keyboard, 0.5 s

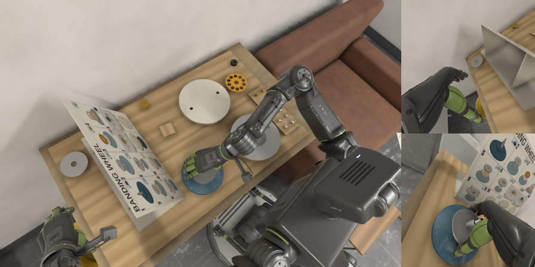R 77 849 228, -4 100 1, -96 -4 -28, 96, tips 15 -12 123, 21 106 124, 4 106 125, -13 106 121, -28 104 102. L -258 685 24, 1 100 1, 64 0 -77, 96, tips 15 12 123, 21 -106 124, 4 -106 125, -13 -107 122, -28 -104 102. Base. Camera 904, 7 91 41, 100 -8 0

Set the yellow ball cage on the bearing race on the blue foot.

R> d1 r56 w1
